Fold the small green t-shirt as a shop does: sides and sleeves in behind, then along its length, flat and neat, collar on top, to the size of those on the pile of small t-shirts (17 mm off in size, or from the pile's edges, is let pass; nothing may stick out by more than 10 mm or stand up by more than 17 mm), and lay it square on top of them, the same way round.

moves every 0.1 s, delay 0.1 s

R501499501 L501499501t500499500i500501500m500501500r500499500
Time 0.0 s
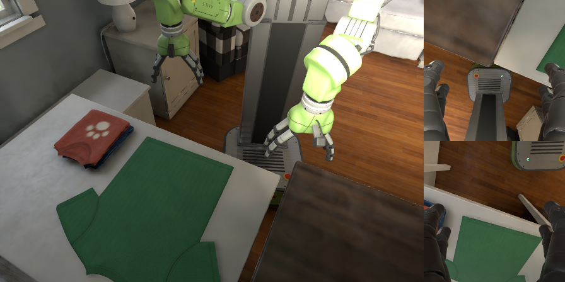C550 R473634429500600500600500493126t518426647i518574647m482574647r482426647e529599474 L554634355500600500400500507126t518574647i518426647m482426647r482574647e593594417

R498499499500501500500t500502501i500497501m500497501r500503501 L500497506500501500500t500498501i500503501m500503501r500497501
R493498496500503500500t500507502i500489503m500489503r500511503 L498493513500504500500t500492503i500513504m500513504r500487504
R489497493500505500500t500504500i500497500m500497500r500503500e489495492 L497490520500506500500t500495500i500505500m500505500r500495500e499503504
R487496492500506500500t500508502i500488503m500488503r500512503 L496489522500507500500t500497499
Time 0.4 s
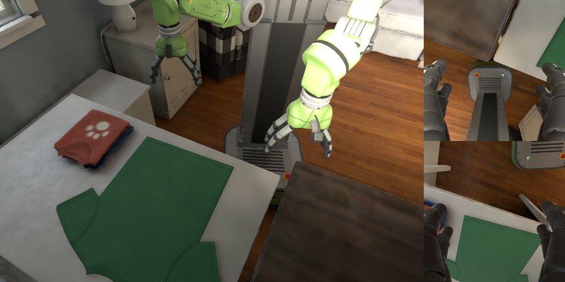C550 R470634428500600500600500490122t518430648i518568648m482568648r482432648e527599473 L553632358500600500401500511121t518569648i518432649m482432649r482568649e593595419

R487496491499506500500t500500499i500502498m500502498r500498498 L495489525500507500500t500500498i500499498m500499498r500501498
R486495490499507501500t500501499i500499498m500499498r500501498 L495487529500509500500t500498499i500501499m500501499r500499499
R486495489500508501500t500500498 L494485533500510500500t500495499i500503499m500503499r500497499
R486493488500508501500t500503499i500498499m500498499r500501499 L493485535500510500500t500495500i500504500m500504500r500496500
